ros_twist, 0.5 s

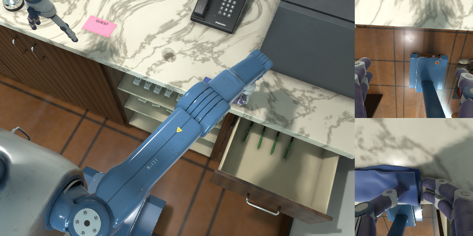R 656 -388 231, 1 16 -99, -10 -98 -16, 27, tips 0 -23 146, 12 21 146, -12 21 146. L 545 225 422, 0 0 -100, 0 -100 0, 126, tips 0 75 145, 12 -74 147, -12 -74 147. Camera 108 -401 1208, 36 15 -92, 40 -92 0

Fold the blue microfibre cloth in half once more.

right_twist: {linear: {x: 0.000, y: 0.000, z: 0.000}, angular: {x: 0.00, y: 0.00, z: 0.00}}
right_gripper: {position: 0.017}
right_thumb: {thumb_x: 0.000, thumb_y: 0.014, thumb_z: 0.000}
right_index: {index_x: 0.000, index_y: -0.010, index_z: 0.000}
right_middle: {middle_x: 0.000, middle_y: -0.010, middle_z: 0.001}
left_twist: {linear: {x: 0.000, y: 0.000, z: 0.000}, angular: {x: 0.00, y: 0.00, z: 0.00}}
left_gripper: {position: 0.126}
left_thumb: {thumb_x: 0.000, thumb_y: 0.000, thumb_z: 0.000}
left_index: {index_x: 0.000, index_y: 0.000, index_z: 0.000}
left_middle: {middle_x: 0.000, middle_y: 0.000, middle_z: 0.000}
